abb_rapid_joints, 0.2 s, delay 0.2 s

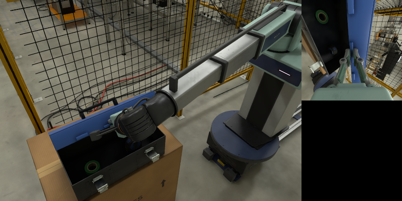R joints -10 87 195 202 -48 -95 9, 894 -21 827, 1 -76 -65, 1 -65 76, 8. Torso joints 533. Camera 1085 500 1394, -42 -63 -65, -83 55 0
MoveAbsJ [-10.2,86.9,195.5,201.8,-48.5,-95.2,8.6], vmax, fine, tool0;
g_MoveTo 7.8;
Set_torso [533.1];

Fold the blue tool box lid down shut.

MoveAbsJ [-12.5,83.7,201.7,208.1,-55.7,-96.6,11.9], vmax, fine, tool0;
g_MoveTo 0.0;
